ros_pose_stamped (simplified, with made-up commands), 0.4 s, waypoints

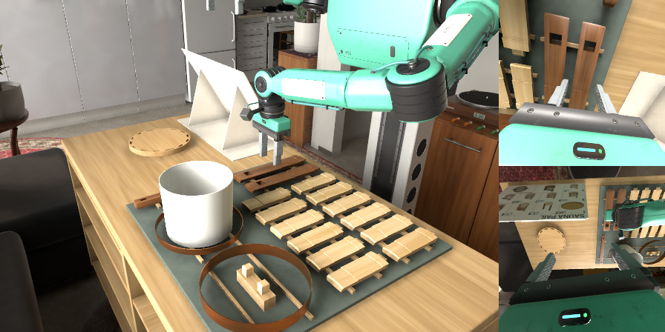R 485 -227 436, 0 0 -100, 0 100 0, 110. L 468 -62 62, 1 0 -100, -14 -99 0, 54. Base. Camera 1166 650 541, -59 -67 -45, -75 66 0
right_pose: {position: {x: 0.4854, y: -0.2268, z: 0.4358}, orientation: {x: 0.000, y: -1.000, z: 0.000, w: 0.001}}
right_gripper: {position: 0.1100}
left_pose: {position: {x: 0.4675, y: -0.0622, z: 0.0623}, orientation: {x: 0.998, y: -0.070, z: 0.005, w: 0.001}}
left_gripper: {position: 0.0536}
base: {forward: 0.0000, left: 0.0000, turn_left: 0.000}

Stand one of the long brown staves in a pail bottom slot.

right_pose: {position: {x: 0.4855, y: -0.2267, z: 0.4357}, orientation: {x: 0.000, y: -1.000, z: 0.000, w: 0.001}}
left_pose: {position: {x: 0.4642, y: -0.0604, z: 0.0324}, orientation: {x: 0.997, y: -0.079, z: 0.004, w: 0.001}}
left_gripper: {position: 0.0496}
base: {forward: 0.0000, left: -0.0001, turn_left: 0.000}
